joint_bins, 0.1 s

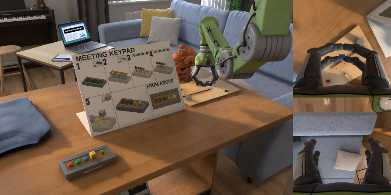R joints 60 66 -10 50 130 135 -20, 387 -734 208, 0 0 -100, 0 100 0, 126, tips 18 -74 147, 18 74 147, -18 74 147, -18 -74 147. L joints -25 -4 43 68 109 158 6, 428 42 72, -15 10 -98, 64 77 -1, 0, tips 18 7 130, 18 -4 130, -18 -13 130, -18 13 130. Torso joints 759. Base. Camera -362 841 574, 75 -48 -46, -53 -85 1

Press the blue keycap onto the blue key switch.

128 128 128 128 128 128 128 255 128 128 128 128 128 128 128 128 128 128 128 128 129 118 136 132 128 126 114 0 128 128 128 128 128 128 128 128 128 128 128 128 128 128 128 128
